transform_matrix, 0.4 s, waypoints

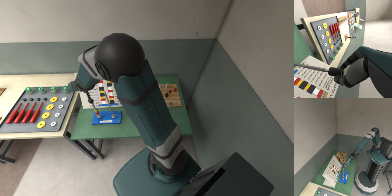R 642 128 1078, 52 -37 -77, 58 82 0, 10, tips 16 28 124, 15 61 126, 7 45 65. Base. Head -36 52. Camera 2 129 1645, 50 -36 -78, -58 -81 0
matrix: -0.625 0.579 0.524 0.642 0.444 0.815 -0.372 0.128 -0.643 0.000 -0.766 1.078; gripper: 0.010; thumb: 0.016 0.028 0.124; index: 0.015 0.061 0.126; middle: 0.007 0.045 0.065
base: 0.000 0.000 0.000
head: -0.621 0.902

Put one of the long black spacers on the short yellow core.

matrix: -0.624 0.580 0.524 0.642 0.444 0.815 -0.373 0.129 -0.643 0.000 -0.766 0.934; gripper: 0.000; thumb: 0.016 0.035 0.123; index: 0.016 0.054 0.124
